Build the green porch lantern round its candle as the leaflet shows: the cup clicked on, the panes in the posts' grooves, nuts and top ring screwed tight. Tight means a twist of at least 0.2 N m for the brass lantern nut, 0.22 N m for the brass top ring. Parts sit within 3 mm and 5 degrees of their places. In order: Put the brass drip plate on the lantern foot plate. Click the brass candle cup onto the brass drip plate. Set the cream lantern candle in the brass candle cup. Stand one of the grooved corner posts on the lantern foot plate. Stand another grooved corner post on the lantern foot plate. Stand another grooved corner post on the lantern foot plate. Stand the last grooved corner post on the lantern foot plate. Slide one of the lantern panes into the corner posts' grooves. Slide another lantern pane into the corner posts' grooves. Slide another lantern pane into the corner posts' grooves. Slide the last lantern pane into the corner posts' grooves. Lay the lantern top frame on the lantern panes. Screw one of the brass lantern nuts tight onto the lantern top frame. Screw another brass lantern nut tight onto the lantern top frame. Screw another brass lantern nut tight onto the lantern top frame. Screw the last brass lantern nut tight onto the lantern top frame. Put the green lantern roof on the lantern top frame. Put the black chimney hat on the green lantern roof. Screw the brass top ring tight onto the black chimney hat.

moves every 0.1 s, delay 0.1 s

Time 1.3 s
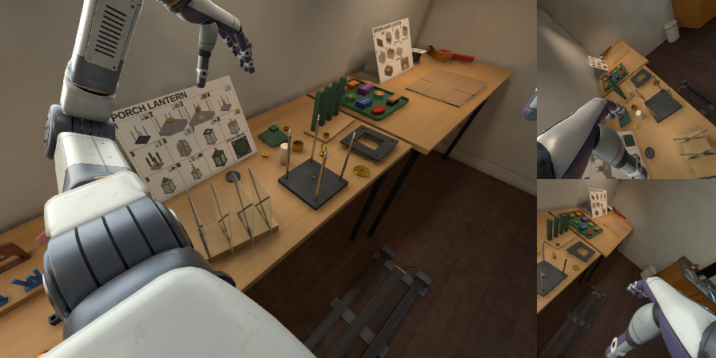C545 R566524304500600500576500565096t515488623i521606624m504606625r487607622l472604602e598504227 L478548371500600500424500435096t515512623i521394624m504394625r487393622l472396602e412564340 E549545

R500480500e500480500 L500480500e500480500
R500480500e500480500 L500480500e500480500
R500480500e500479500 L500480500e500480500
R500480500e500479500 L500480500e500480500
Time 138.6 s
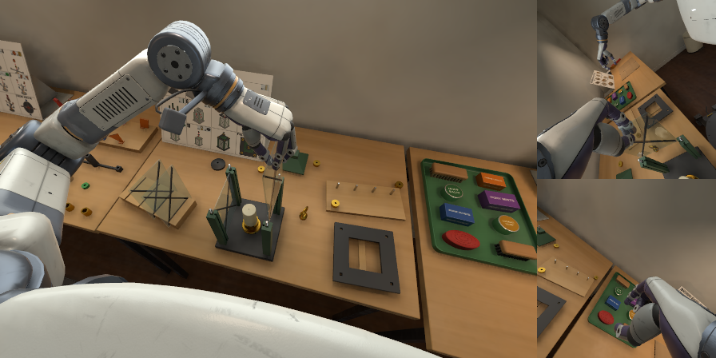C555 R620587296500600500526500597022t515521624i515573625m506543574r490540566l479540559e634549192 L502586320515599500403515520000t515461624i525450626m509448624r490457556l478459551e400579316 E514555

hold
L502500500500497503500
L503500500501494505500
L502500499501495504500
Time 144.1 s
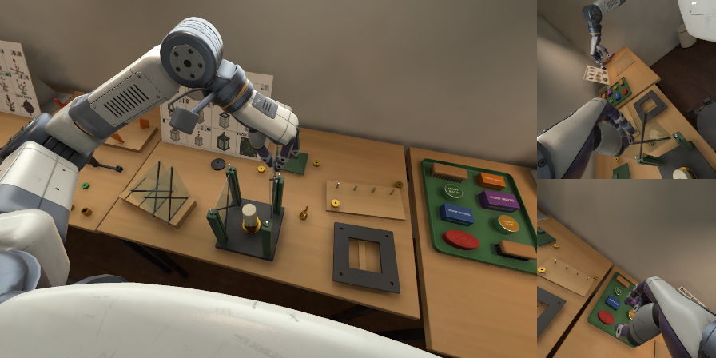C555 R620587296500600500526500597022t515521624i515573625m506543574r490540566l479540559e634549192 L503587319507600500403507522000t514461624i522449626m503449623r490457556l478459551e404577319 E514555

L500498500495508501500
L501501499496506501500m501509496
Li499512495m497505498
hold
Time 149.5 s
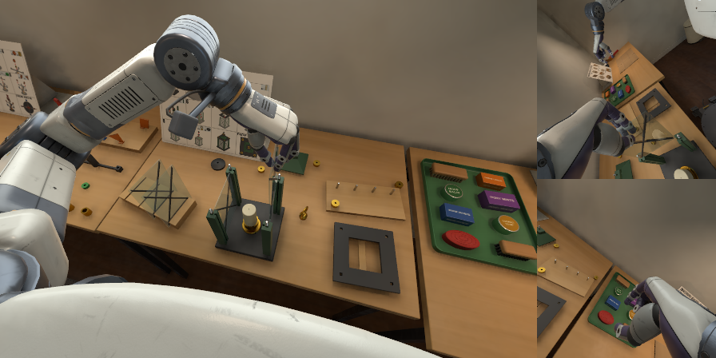C555 R620587296500600500526500597022t515521624i515573625m506543574r490540566l479540559e634549192 L502586319507600504402507517000t515462625i524449626m505449624r490457556l478459551e403577319 E514555

Lt504486495i497508497
hold
hold
L501498501499505501500t503488496i499507497m500505497
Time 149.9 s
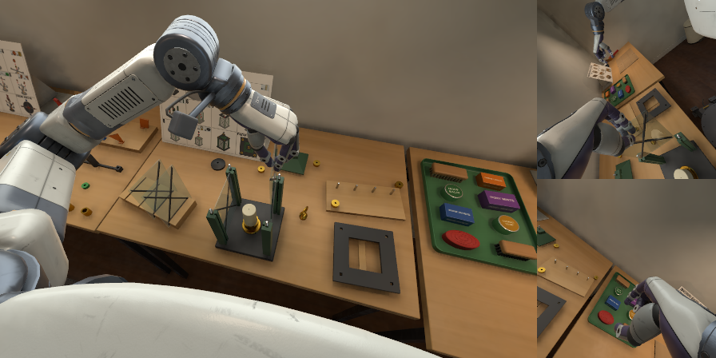C555 R620587296500600500526500597022t515521624i515573625m506543574r490540566l479540559e634549192 L502586319507600504402507517000t515462625i523449626m505449624r490457556l478459551e403577319 E514555

L501496502497509502500t503489496
L501497502498507501500t503490497i499506498m500504498
Lm500503498
Lt503491497i498505498
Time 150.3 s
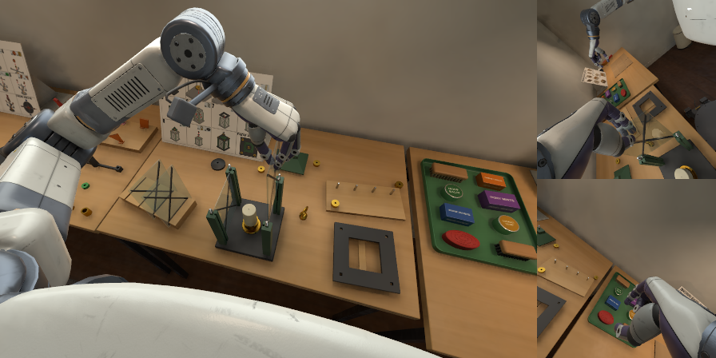C555 R620587296500600500526500597022t515521624i515573625m506543574r490540566l479540559e634549192 L503585319506600501403506525000t515463625i524449626m506449624r490457556l478459551e405576320 E514555

hold
Lr500500501
Li499505498
hold
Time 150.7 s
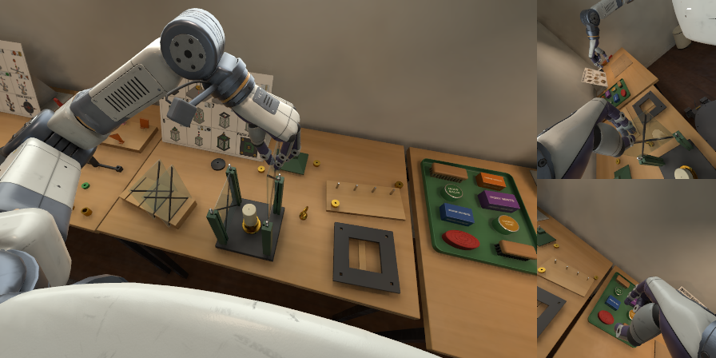C555 R620587296500600500526500597022t515521624i515573625m506543574r490540566l479540559e634549192 L503585320506600501403506525000t515463624i524449626m506449624r490457556l478458551e405576320 E514555

Lm500503499
Lt502492498l500500501
hold
L499499499
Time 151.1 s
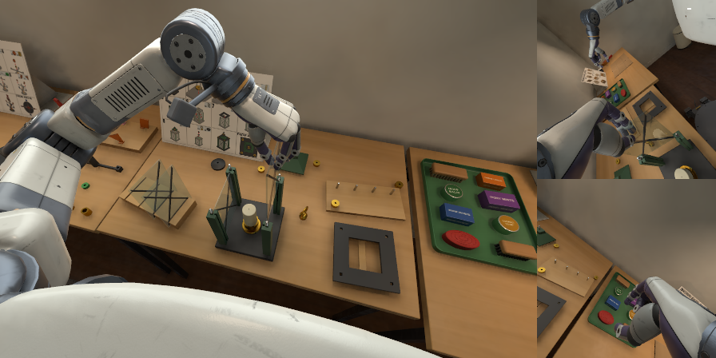C555 R620587296500600500526500597022t515521624i515573625m506543574r490540566l479540559e634549192 L503585320506600501403506525000t515463625i524449626m506448624r490457557l478458552e405576320 E514555

hold
hold
L500501500
L500502500
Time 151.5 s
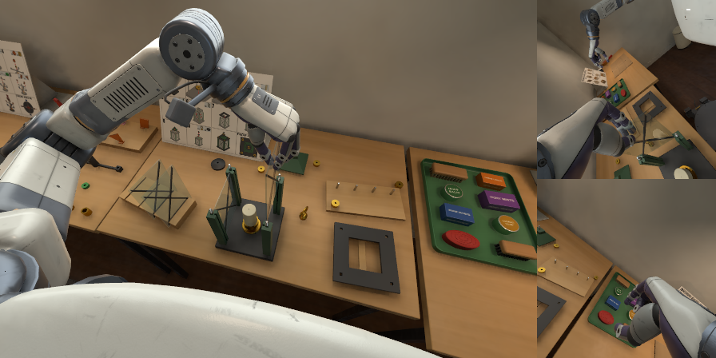C555 R620587296500600500526500597022t515521624i515573625m506543574r490540566l479540559e634549192 L502585319506600501403506525000t515463625i524449626m506448624r490457557l478458552e405576320 E514555

L500503500
L500503500
L500503500
L500503500
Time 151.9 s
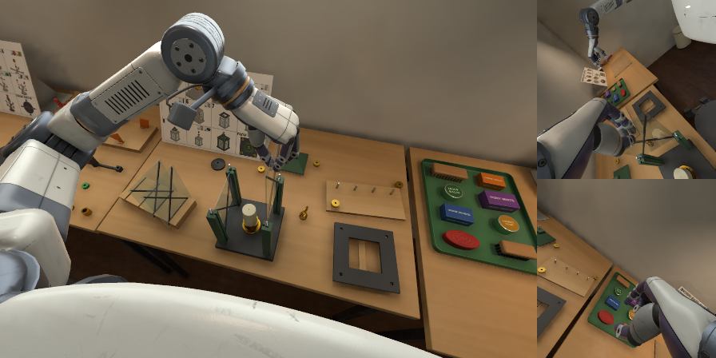C555 R620587296500600500526500597022t515521624i515573625m506543574r490540566l479540559e634549192 L502587319506600501403506525000t515463625i524449626m506448624r490457557l478458552e405577320 E514555

L500503500
L500499500
hold
hold
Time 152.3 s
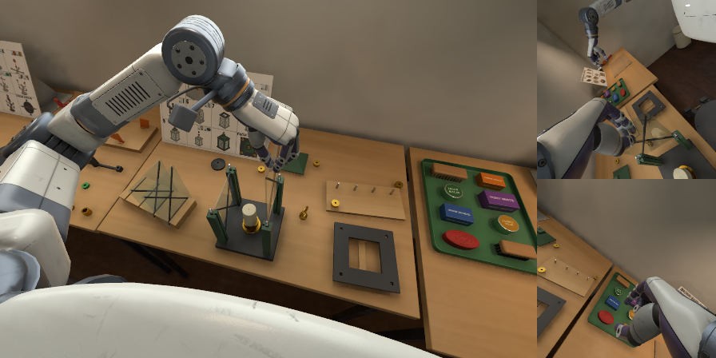C555 R620587296500600500526500597022t515521624i515573625m506543574r490540566l479540559e634549192 L502587319506600501403506525000t515463625i524449626m506448624r490457557l478458552e405577320 E514555

L500500500
hold
hold
L500497500
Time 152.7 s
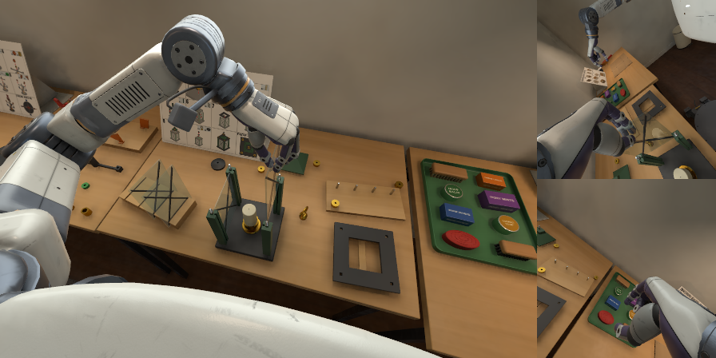C555 R620587296500600500526500597022t515521624i515573625m506543574r490540566l479540559e634549192 L502587319506600501403506525000t515463625i524449626m506448624r490457557l478458552e405577320 E514555

L500494501
L500494502499499501500
L501497504498497501500
hold
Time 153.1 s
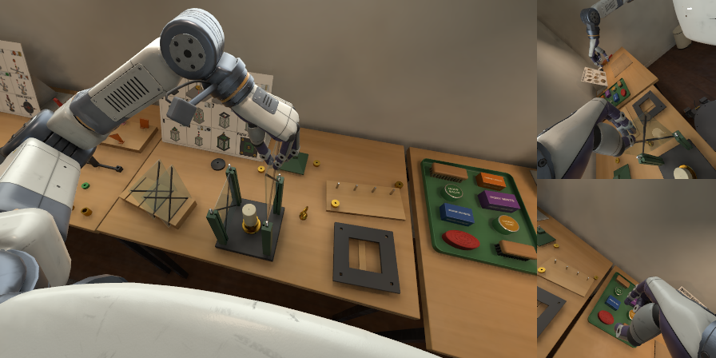C555 R620587296500600500526500597022t515521624i515573625m506543574r490540566l479540559e634549192 L502585320505600499403505523000t515463625i524449626m506448624r490457557l478458552e405576320 E514555

hold
hold
hold
Li499504499l501500500
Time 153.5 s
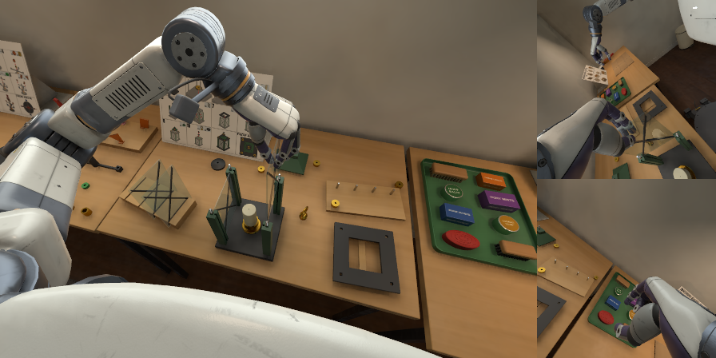C555 R620587296500600500526500597022t515521624i515573625m506543574r490540566l479540559e634549192 L503585320505600499403505522000t515463625i524449626m506448624r490457557l478458552e406576320 E514555

L500500501
L500501501
L500502501
L500503500
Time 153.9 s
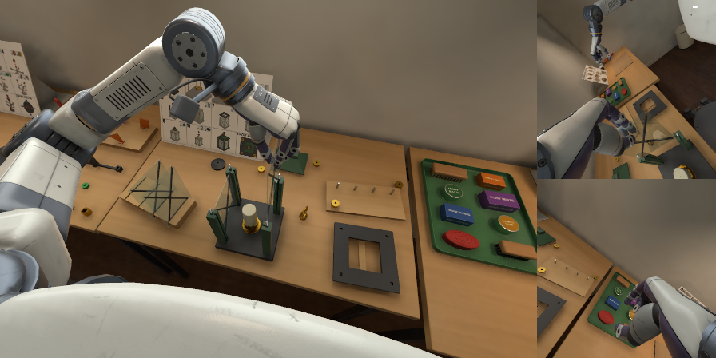C555 R620587296500600500526500597022t515521624i515573625m506543574r490540566l479540559e634549192 L503586321505600499403505522000t515463625i524449626m506448624r490457557l478458552e406576320 E514555

L500503500
hold
L501500501
L501501502
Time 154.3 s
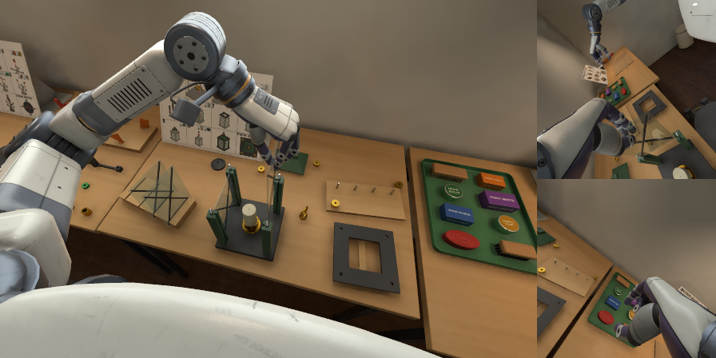C555 R620587296500600500526500597022t515521624i515573625m506543574r490540566l479540559e634549192 L503587321505600499403505523000t515463625i524449626m506448624r490457557l478458552e405577320 E514555

L500503501
L500500500
L500499501
hold
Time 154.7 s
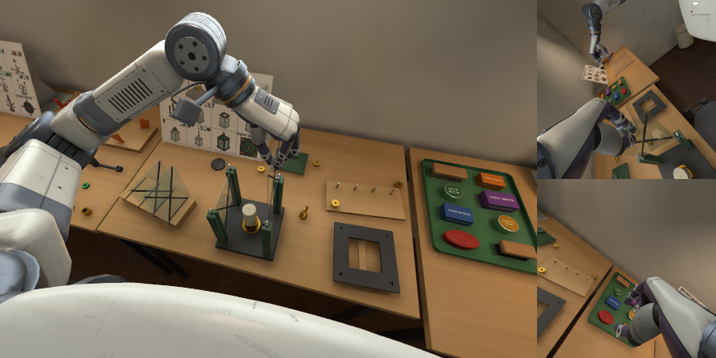C555 R620587296500600500526500597022t515521624i515573625m506543574r490540566l479540559e634549192 L503587321505600499403505523000t516463625i524448626m506448625r490457557l478458552e405577320 E514555

hold
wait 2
L500498500
L500497500
L501497500499501500500
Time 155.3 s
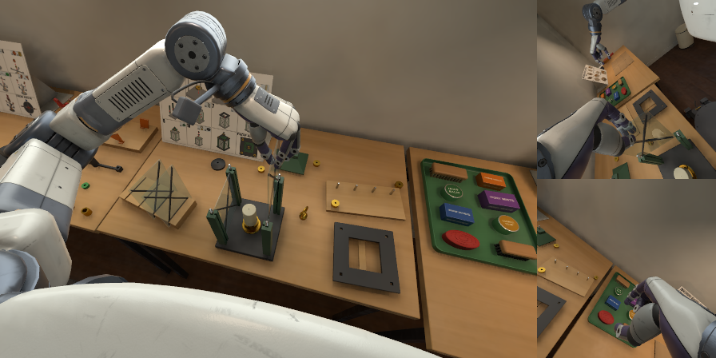C555 R620587296500600500526500597022t515521624i515573625m506543574r490540566l479540559e634549192 L503586321505600499403505522000t516463625i524448626m506448625r490457557l478458552e406577320 E514555

L501498500498501500500
L501499500498501500500
hold
hold
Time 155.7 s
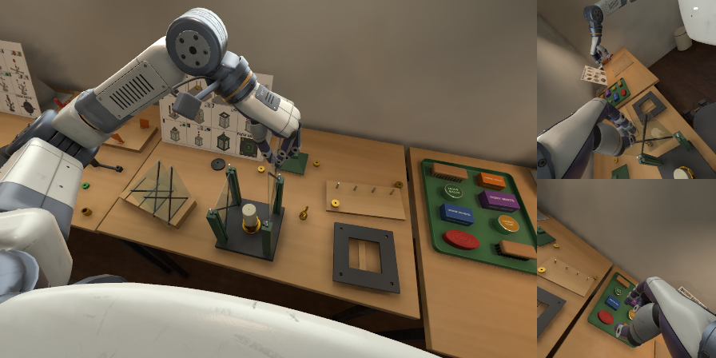C555 R620587296500600500526500597022t515521624i515573625m506543574r490540566l479540559e634549192 L503586321505600497403506524000t516463625i524448626m506448625r490457557l478458552e406577321 E514555

hold
L500500500499500501500
L499500500t500492497m500503498
hold
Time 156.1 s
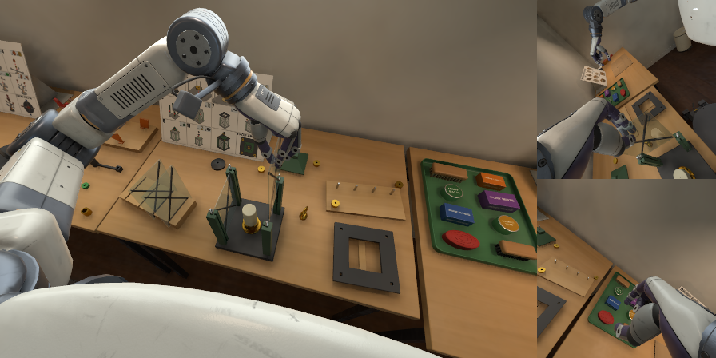C555 R620587296500600500526500597022t515521624i515573625m506543574r490540566l479540559e634549192 L503586321505600496403506524000t516463625i524448626m506448625r490457557l478458552e407577321 E514555

hold
hold
hold
L500500499
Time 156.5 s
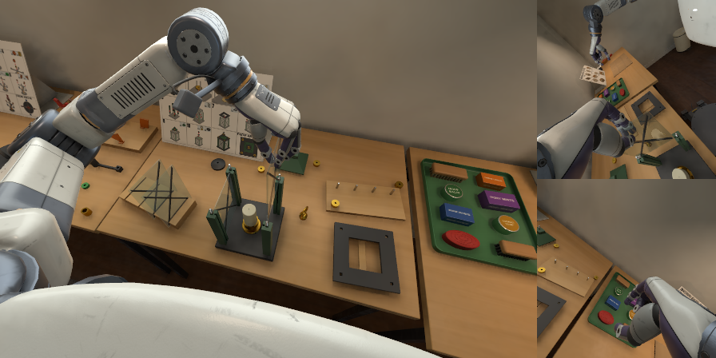C555 R620587296500600500526500597022t515521624i515573625m506543574r490540566l479540559e634549192 L503586321505600496403505524000t515463624i524449626m506448624r490457557l478458552e407577321 E514555

L501500498
hold
hold
L500500500
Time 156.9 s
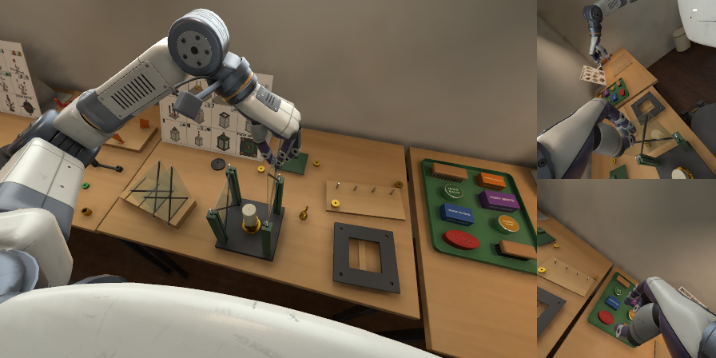C555 R620587296500600500526500597022t515521624i515573625m506543574r490540566l479540559e634549192 L503586321505600496403505524000t515463624i524449626m506448624r490457557l478458552e407577321 E514555

L500501500
L500502500
L500502500
hold
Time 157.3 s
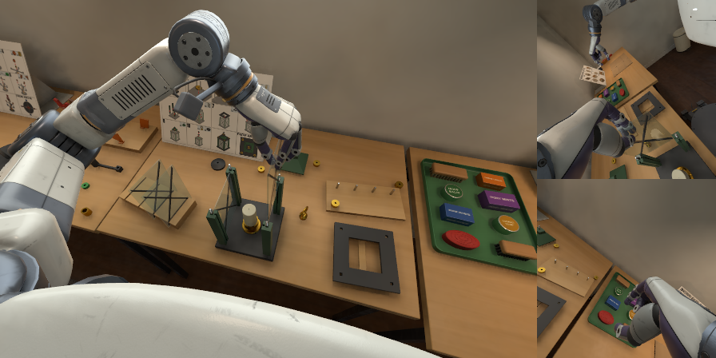C555 R620587296500600500526500597022t515521624i515573625m506543574r490540566l479540559e634549192 L503587321505600496403505524000t515463624i524449626m506448624r490457557l478458552e407577321 E514555

hold
hold
L499500500499499500500
hold
L499500500500499500500
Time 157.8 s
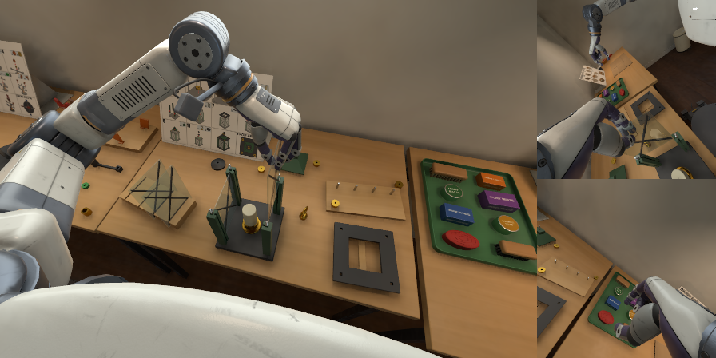C555 R620587296500600500526500597022t515521624i515573625m506543574r490540566l479540559e634549192 L503587321505600496403505523000t515462624i524449626m506448624r490457557l478458552e406577321 E514555

hold
hold
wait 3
L500499500
hold
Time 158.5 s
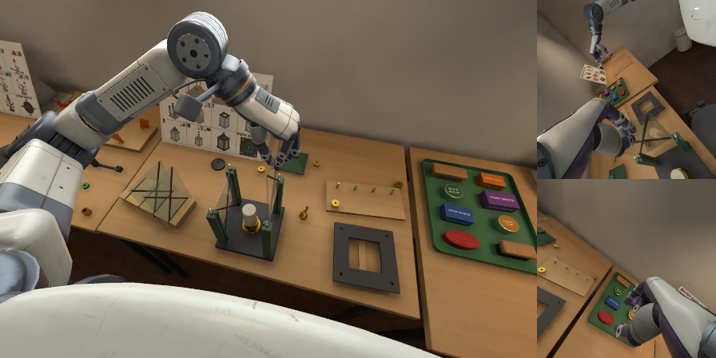C555 R620587296500600500526500597022t515521624i515573625m506543574r490540566l479540559e634549192 L503587321505600496403505522000t515463624i524449626m506448624r490457557l478458552e406577320 E514555

L500499500
hold
hold
hold
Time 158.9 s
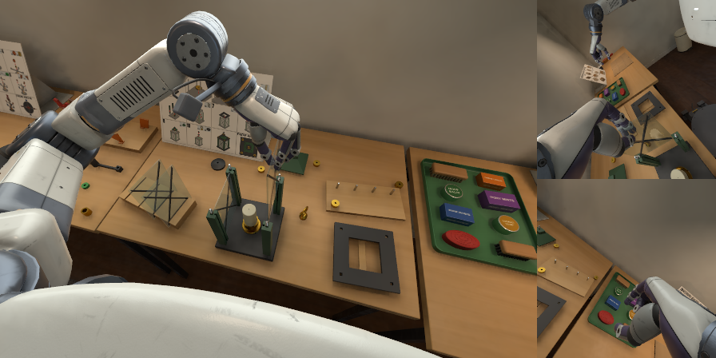C555 R620587296500600500526500597022t515521624i515573625m506543574r490540566l479540559e634549192 L503587321505600496403505522000t515463624i524449626m506448624r490457557l478458552e406577320 E514555

L500498500
hold
L500499500
hold
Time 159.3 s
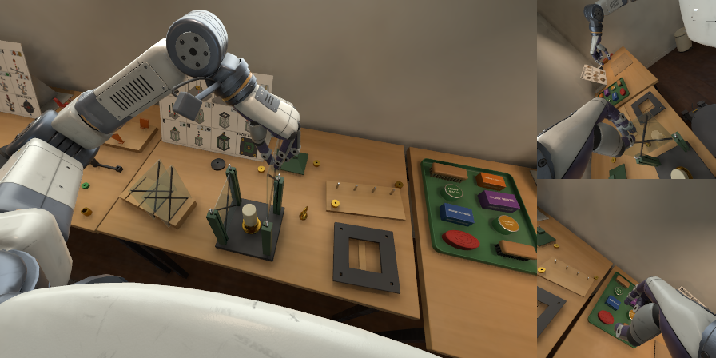C555 R620587296500600500526500597022t515521624i515573625m506543574r490540566l479540559e634549192 L503586321505600496403505522000t515463624i524449626m506448624r490457557l478458552e406577320 E514555

hold
hold
hold
hold
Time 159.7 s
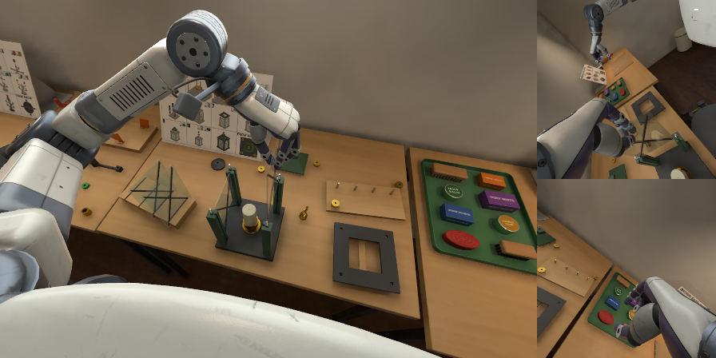C555 R620587296500600500526500597022t515521624i515573625m506543574r490540566l479540559e634549192 L503586321505600496403505522000t515463624i524449626m506448624r490457557l478458552e406577320 E514555

hold
hold
L501500500
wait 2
L501499500
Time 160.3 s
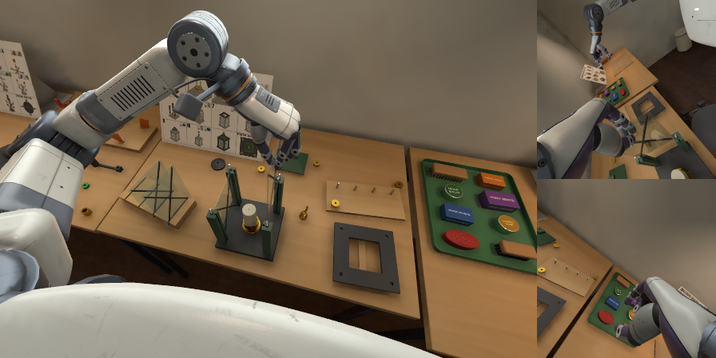C555 R620587296500600500526500597022t515521624i515573625m506543574r490540566l479540559e634549192 L503586321505600496403505522000t515463624i524449626m506448624r490457557l478458552e406577320 E514555

hold
hold
hold
hold
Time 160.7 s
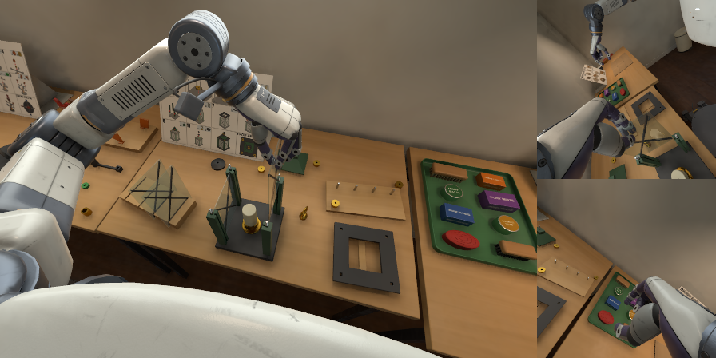C555 R620587296500600500526500597022t515521624i515573625m506543574r490540566l479540559e634549192 L503586321505600496403505522000t515463624i524449626m506448624r490457557l478458552e407577321 E514555

hold
L500500499
L500502499
L500503500
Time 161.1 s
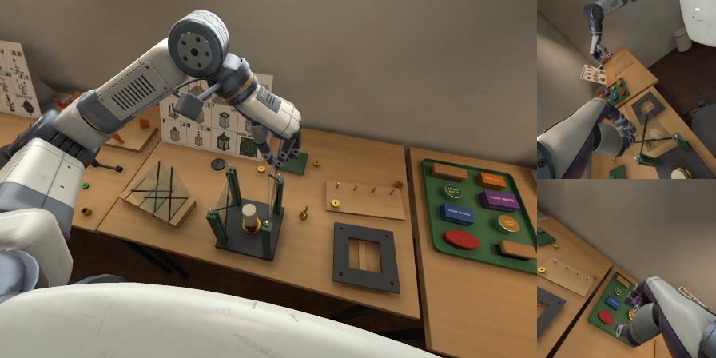C555 R620587296500600500526500597022t515521624i515573625m506543574r490540566l479540559e634549192 L503586320505600496403505522000t515463624i524449626m506448624r490457557l478458552e407577321 E514555

L500503500
L500503500
L500503500
L500503500
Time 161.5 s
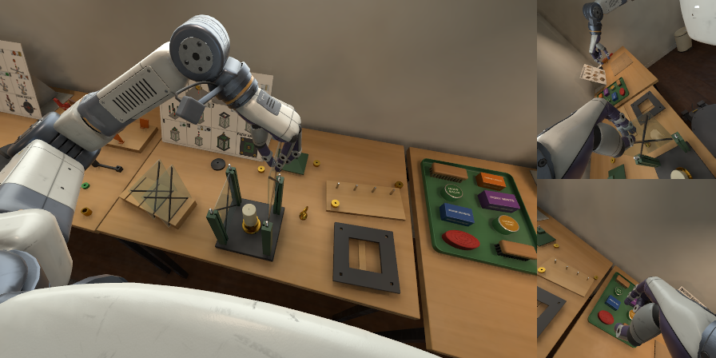C555 R620587296500600500526500597022t515521624i515573625m506543574r490540566l479540559e634549192 L503588320505600495403505522000t515463624i524449626m506448624r490457557l478458552e406578320 E514555

L500502500
L500502500
hold
hold
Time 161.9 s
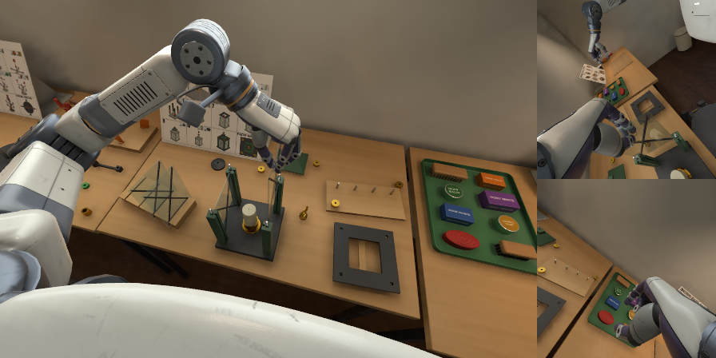C555 R620587296500600500526500597022t515521624i515573625m506543574r490540566l479540559e634549192 L503589321505600496403505522000t515463624i524449626m506448624r490457557l478458552e406578320 E514555

hold
L500509500
L499520499
L499531499
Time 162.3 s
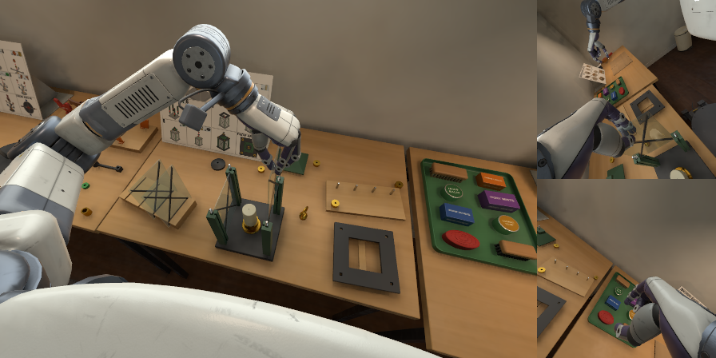C555 R620587296500600500526500597022t515521624i515573625m506543574r490540566l479540559e634549192 L503593320505600495403505522000t515463624i524449626m506448624r490457557l478458552e405580318 E514555

L499537499
L500540499
L500540499
L500540499
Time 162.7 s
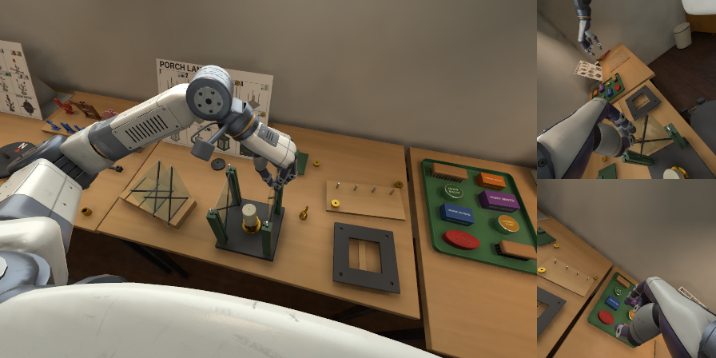C555 R620587296500600500526500597022t515521624i515573625m506543574r490540566l479540559e634549192 L503609320505600495403505522000t515463624i524449626m506448624r490457557l478458552e402587313 E514555

L499539500
L499539500t502492498i498505498
L500538500
L500529500
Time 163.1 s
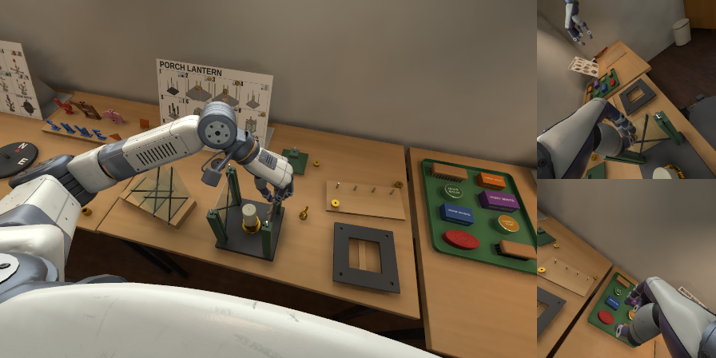C555 R620587296500600500526500597022t515521624i515573625m506543574r490540566l479540559e634549192 L503626320504600495403505522000t516463625i524449626m506448624r490457557l478458552e401593308 E514555

L500519500
L500510500
L500506500
hold
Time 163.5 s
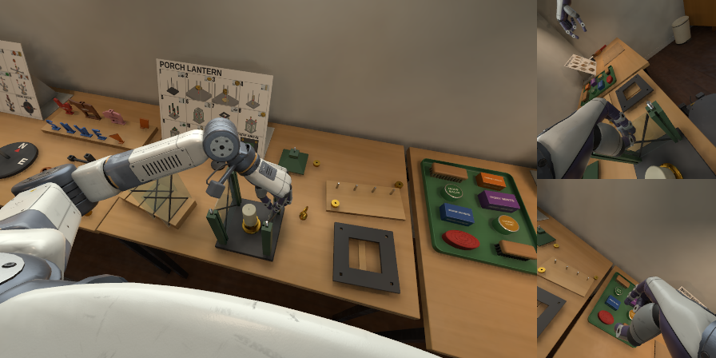C555 R620587296500600500526500597022t515521624i515573625m506543574r490540566l479540559e634549192 L503632320505600496403505522000t516463625i523449626m506448624r490457557l478458552e401595307 E514555

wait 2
L500500500t500496499i500502499m500501499
Lt499500500i500501500m500501500
Lt500502500i500498500m500498500
Lt500504500i500494501m500496500
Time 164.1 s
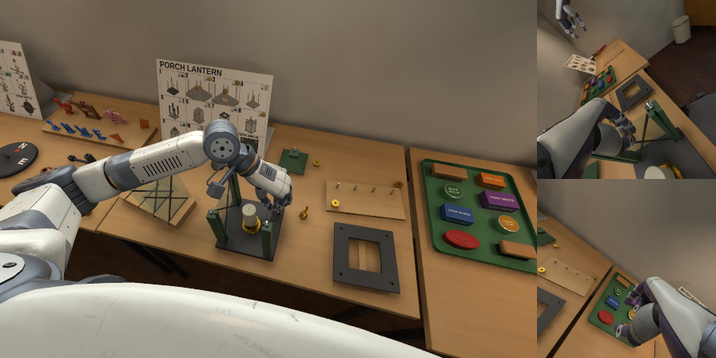C555 R620587296500600500526500597022t515521624i515573625m506543574r490540566l479540559e634549192 L503632320505600496403506522001t515463625i524448626m507448624r490457557l478458552e401595306 E514555

Lt500510500i499487499m500489500r500501502l500501502
Lt500513499i501481498m500487501r500502503l500502503
Lt500507500i500486498r500503504l500501502
Li500494500r500501506l501502503
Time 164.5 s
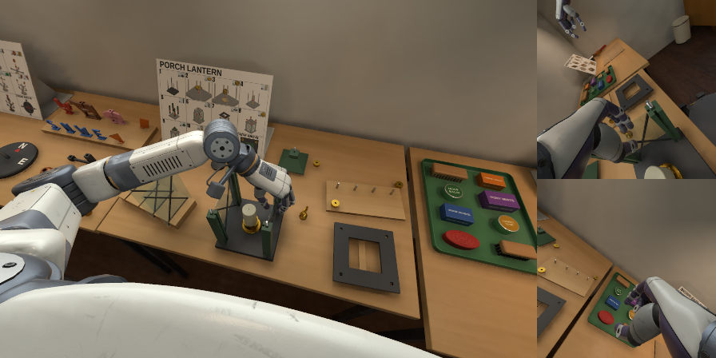C555 R620587296500600500526500597022t515521624i515573625m506543574r490540566l479540559e634549192 L503632320505600496403505522024t515474624i523435625m507436625r490459559l478460554e401595306 E514555

Lm500498500l501502503
Lt500499500i500502500
L500496500r500500502l500500502
L500490500r500500503
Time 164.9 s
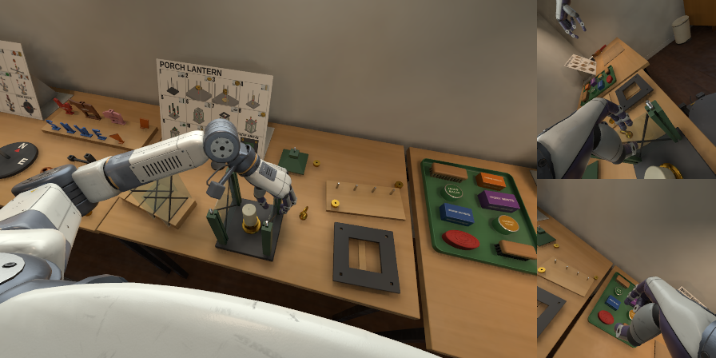C555 R620587296500600500526500597022t515521624i515573625m506543574r490540566l479540559e634549192 L503632320505600496403505522027t515474625i523433626m507433625r490460564l479462557e401595307 E514555

L500476500r500500502
L500458500l500499501
L489458503t500496499i500501500m500501500
L468476509500502499500t500491498i500503499m500503499r500500498l501499500
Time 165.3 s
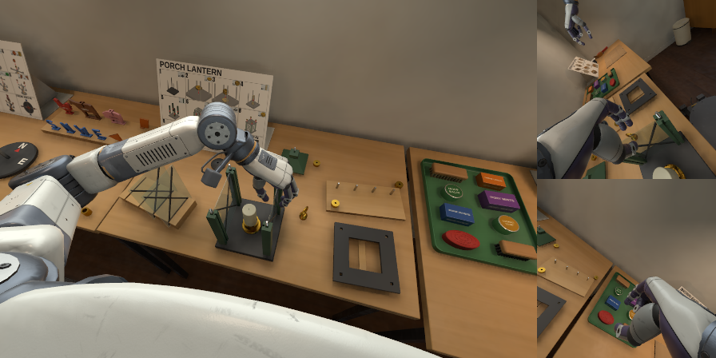C555 R620587296500600500526500597022t515521624i515573625m506543574r490540566l479540559e634549192 L503619320505600496403506522026t515474625i523433625m507433625r490460566l478461559e401592309 E514555

L450494513500504498500t500496499i500501500m500501500r500500499l501500501
L442501514499505498500t500493498i500503499m500503499r500500498l500500499
L441502515499505498500t500504501i500498501m500499501r500500501l500500501
L444502515500505498500t500499500i500501500m500501500r500500501l500501500e466474473
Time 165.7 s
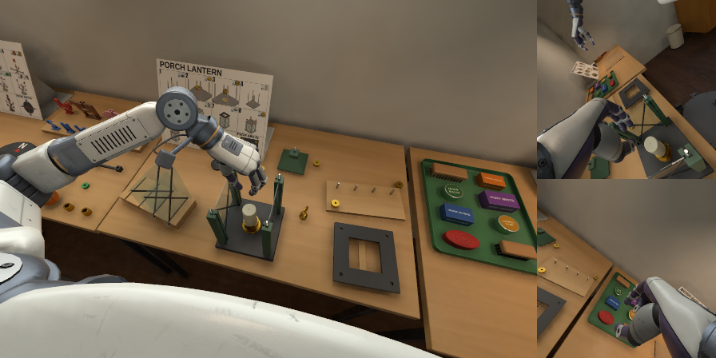C555 R620587296500600500526500597022t515521624i515573625m506543574r490540566l479540559e634549192 L480616326507600495405509528016t516467623i523435625m507435624r490460565l479461559e384582299 E514555

L444502515500504498500t500495499i500503499m500503499r500500498l500500498
L443501515500504499500t500503501i500501500m500500501r500500501l500500501
L443502514500505499500i500499501m500499501r500500501l500500501
L442502515500505499500
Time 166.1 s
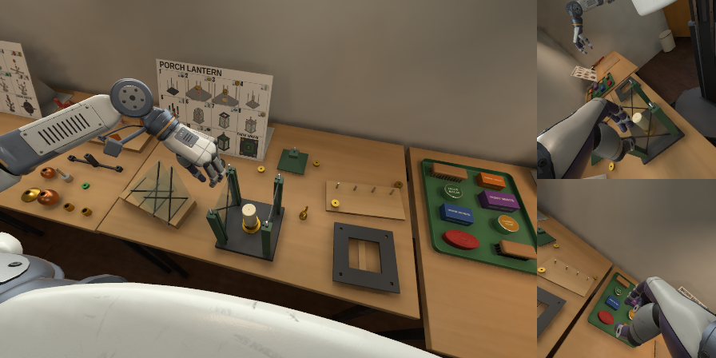C555 R620587296500600500526500597022t515521624i515573625m506543574r490540566l479540559e634549192 L456617332510599495407511534019t515469624i523436625m507435625r490460566l478461559e373572289 E514555

L442503515499505498500i500499500
L443502515499505498500
L443502515500505499500
L444502515500504499500
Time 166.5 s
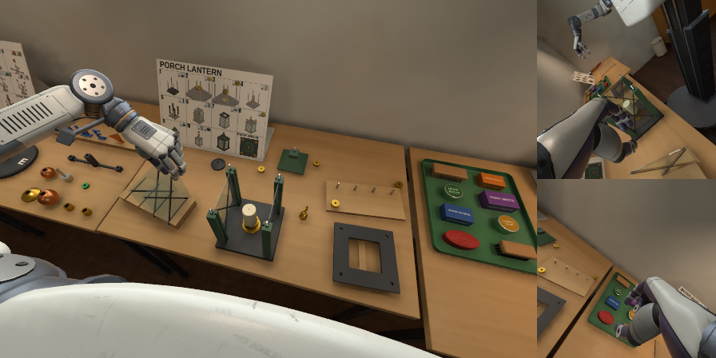C555 R620587296500600500526500597022t515521624i515573625m506543574r490540566l479540559e634549192 L435617338513599494409514540022t515471624i523435625m507435626r490460566l478461560e369567285 E514555

L451505512500504499500
L463508509500503500500
L478507506500502500500
L491504503
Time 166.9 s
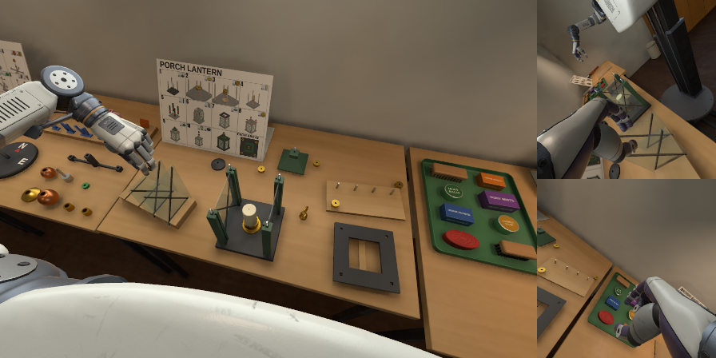C555 R620587296500600500526500597022t515521624i515573625m506543574r490540566l479540559e634549192 L417620342514599493411516544022t515472624i523435625m507435626r490460566l478461560e369565283 E514555

hold
hold
hold
L500518500
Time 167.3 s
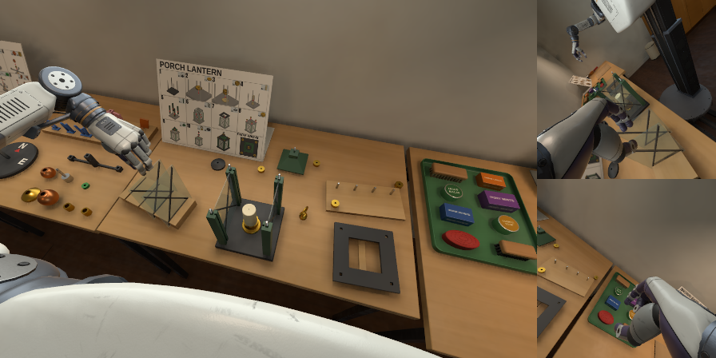C555 R620587296500600500526500597022t515521624i515573625m506543574r490540566l479540559e634549192 L416620343514599493412516544022t515472624i523435625m507435626r490460566l478461560e369566284 E514555

L500535500
L501537500
L500527501e504508504
L500516500
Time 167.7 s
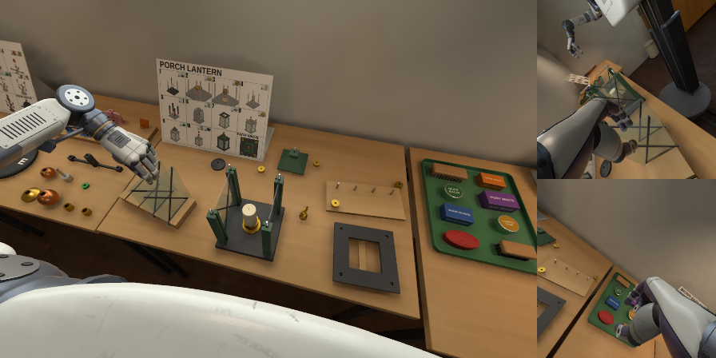C555 R620587296500600500526500597022t515521624i515573625m506543574r490540566l479540559e634549192 L416633343514599493412516544022t515472625i523435625m507435626r490460566l478461560e371571285 E514555

L500508500
L500504499
hold
hold
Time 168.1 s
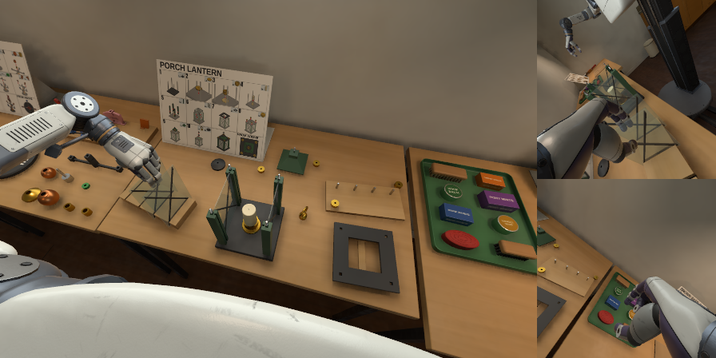C555 R620588296500600500526500597022t515521624i515573625m506543574r490540566l479540559e634549192 L416635343514599494412516544022t515472625i523435625m507435626r490460565l478461560e371571285 E514555

L499503500499501501500
Lt500494500i500504500m500506500
hold
Li500504500m500506500
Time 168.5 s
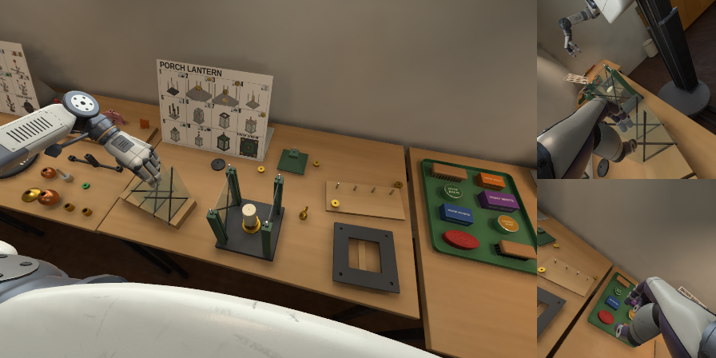C555 R620588296500600500526500597022t515521624i515573625m506543574r490540566l479540559e634549192 L416635343514599494412515545014t515468625i523437625m507439626r490460565l478461560e371571285 E514555

Lt500495500i500505500m500506500
Lt500495500m500506500
Li500505500m500506500
Lt500495500i500505500m500505500
